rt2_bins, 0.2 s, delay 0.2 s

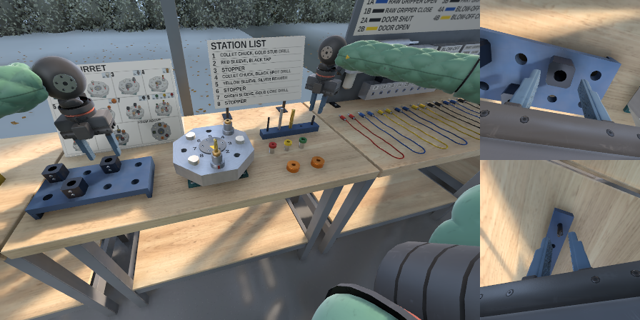R 675 -617 97, 0 0 -100, -93 -37 0, 26. L 699 134 102, 0 0 -100, -16 -99 0, 58. Base. Camera 138 -38 458, 69 -31 -66, -41 -91 0

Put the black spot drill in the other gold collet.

0 128 128 126 127 126 187 195 128 128 128 128 128 128 121 128 128 128
